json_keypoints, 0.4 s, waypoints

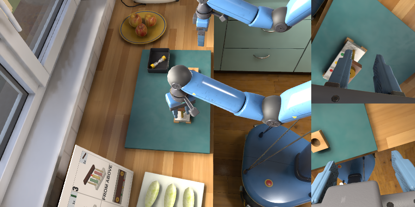R 579 -229 147, 0 0 -100, 0 -100 0, 94. L 589 205 170, 1 0 -100, 84 54 0, 38. Camera 457 696 1066, 23 -48 -85, -96 -26 -11
{"right": {"points": [579.0, -229.6, 267.1, 579.0, -172.4, 147.2, 579.0, -286.4, 147.0]}, "left": {"points": [588.3, 205.0, 289.7, 613.3, 220.5, 169.8, 564.8, 189.0, 169.6]}}

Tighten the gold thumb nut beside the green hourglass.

{"right": {"points": [579.1, -229.4, 267.1, 579.0, -172.3, 147.2, 579.1, -286.3, 147.1]}, "left": {"points": [580.5, 262.7, 284.9, 617.5, 299.9, 165.0, 543.7, 225.6, 164.9]}}
